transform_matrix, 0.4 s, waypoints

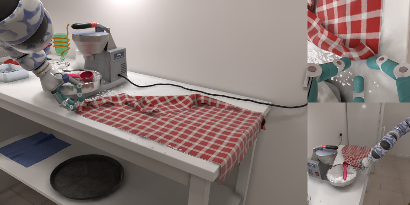R 500 -141 29, 51 -29 -81, -66 48 -58, 29, tips 0 -22 146, 20 11 147, -19 11 146. Camera -137 -893 406, 78 51 -36, 56 -83 3
matrix: -0.554 -0.658 0.510 0.500 -0.831 0.477 -0.286 -0.141 -0.055 -0.582 -0.811 0.029; gripper: 0.029; thumb: 0.000 -0.022 0.146; index: 0.020 0.011 0.147; middle: -0.019 0.011 0.146

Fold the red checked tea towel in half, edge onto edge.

matrix: -0.593 -0.654 0.470 0.494 -0.799 0.552 -0.240 -0.141 -0.102 -0.518 -0.849 0.059; gripper: 0.052; thumb: 0.000 -0.034 0.146; index: 0.030 0.017 0.147; middle: -0.029 0.017 0.146
